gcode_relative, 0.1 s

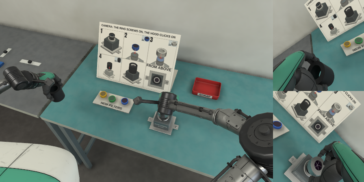R 531 -284 901, 0 -1 -100, 99 -17 0, 36, tips 16 11 125, 15 81 126, 6 44 74, -10 40 66, -21 39 59. L 595 179 972, 0 0 -100, -99 17 0, 49, tips 15 -14 124, 24 -79 126, 6 -77 126, -10 -43 56, -22 -42 51. Camera 30 -218 1636, 64 5 -77, 1 -100 -6

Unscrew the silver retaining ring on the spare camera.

T1 G91 G1 X0.0 Y0.0 Z0.0 A0.0 B0.0 C-1.3 S36.1
T2 G91 G1 X0.0 Y0.0 Z0.0 A0.0 B0.0 C0.0 S34.4
